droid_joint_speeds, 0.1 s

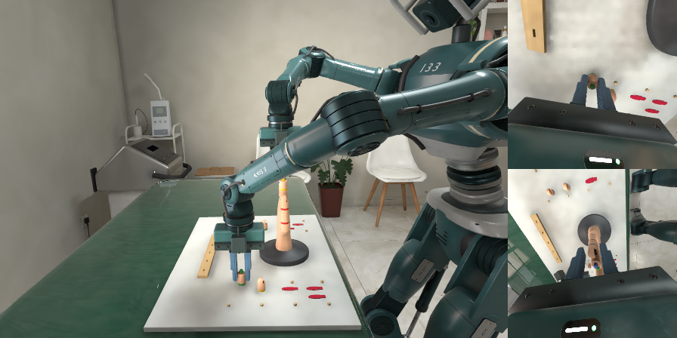R joints 110 16 -114 95 -71 71 -20, 446 -33 238, 0 1 -100, -100 -1 0, 27. L joints 84 18 -119 63 99 -59 -44, 550 145 40, 1 0 -100, -100 -3 -1, 18. Torso joints 430. Base. Camera 478 810 452, 5 -97 -24, -100 -4 -4

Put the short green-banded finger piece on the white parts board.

[0.00, 0.00, 0.00, 0.00, 0.00, 0.00, 0.00, 0.91, 0.00, -0.02, -0.02, -0.01, -0.01, 0.03, 0.01, 0.70, 0.000, 0.000, 0.000, 0.00]
